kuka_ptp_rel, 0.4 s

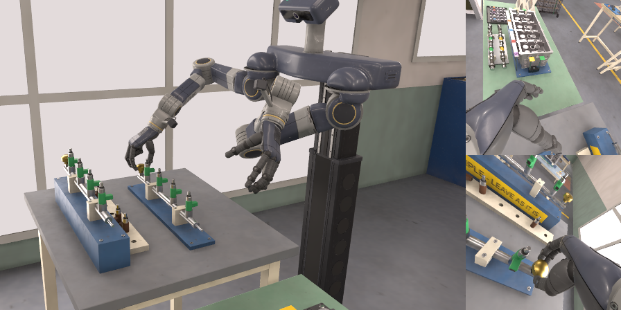R joints 73 92 -108 105 57 -46 54, 495 -329 95, 0 0 -100, 100 -9 0, 29, tips 15 25 124, 24 69 125, 6 68 126, -10 42 57, -21 40 52. L joints -46 67 55 124 -62 -98 49, 475 267 273, 66 -31 -68, -6 -93 36, 96, tips 15 12 123, 21 -106 124, 4 -106 125, -13 -107 122, -28 -104 102. Torso joints 637. Base. Camera 1065 1145 647, -52 -80 -31, -85 53 4

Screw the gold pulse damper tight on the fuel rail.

R: PTP_REL {A1 -14.17, A2 -5.38, A3 4.02, A4 -2.55, A5 -9.11, A6 -35.97, A7 45.10}
R: GRIP(13.6)
R: SET_thumb({thumb_x -0.1, thumb_y 1.1, thumb_z -0.4})
R: SET_index({index_x -0.1, index_y -1.0, index_z 0.0})
R: SET_ring({ring_x 0.3, ring_y 1.0, ring_z -1.1})
R: SET_little({little_x -0.5, little_y 1.3, little_z -0.1})
L: PTP_REL {A1 -0.49, A2 0.16, A3 0.71, A4 0.03, A5 -0.06, A6 0.68, A7 -0.10}
SET_torso({t1 1.6})
